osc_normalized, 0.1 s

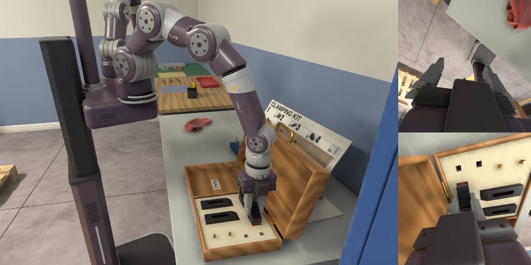R 283 -536 70, 0 1 -100, -96 28 1, 28. L 244 411 254, 0 1 -100, 18 -98 -1, 94. Base. Camera -110 -999 572, 39 83 -40, 90 -44 -1

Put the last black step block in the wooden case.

[0.003, -0.006, -0.003, -0.037, -0.018, 0.000, 0.63, 0.000, 0.000, 0.000, 0.000, 0.000, 0.000, -1.00, 0.000, 0.000, 0.000]
